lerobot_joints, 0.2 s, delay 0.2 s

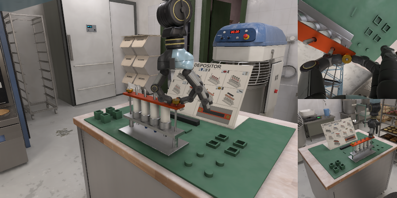R joints -6 50 -3 130 35 0 40, 522 12 1087, 2 -5 -100, 32 -95 5, 24, tips 0 -26 158, 30 104 172, 0 21 160, -30 97 175. Torso joints 894. Camera -15 -260 1277, 78 56 -28, 58 -82 -2
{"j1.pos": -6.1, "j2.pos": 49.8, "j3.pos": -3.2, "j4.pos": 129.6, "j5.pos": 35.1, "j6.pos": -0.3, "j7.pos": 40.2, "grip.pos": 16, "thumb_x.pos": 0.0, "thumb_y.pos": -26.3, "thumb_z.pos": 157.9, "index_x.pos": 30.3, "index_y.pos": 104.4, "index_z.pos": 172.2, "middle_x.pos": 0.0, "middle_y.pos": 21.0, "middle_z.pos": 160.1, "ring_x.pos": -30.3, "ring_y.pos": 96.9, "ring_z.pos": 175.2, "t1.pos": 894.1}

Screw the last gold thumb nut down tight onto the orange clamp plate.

{"j1.pos": -5.9, "j2.pos": 49.7, "j3.pos": -2.9, "j4.pos": 129.9, "j5.pos": 30.4, "j6.pos": -1.2, "j7.pos": 35.6, "grip.pos": 18, "thumb_x.pos": 0.0, "thumb_y.pos": -28.8, "thumb_z.pos": 157.5, "index_x.pos": 30.3, "index_y.pos": 107.7, "index_z.pos": 170.6, "middle_x.pos": 0.0, "middle_y.pos": 21.8, "middle_z.pos": 159.8, "ring_x.pos": -30.3, "ring_y.pos": 100.9, "ring_z.pos": 173.4, "t1.pos": 894.0}
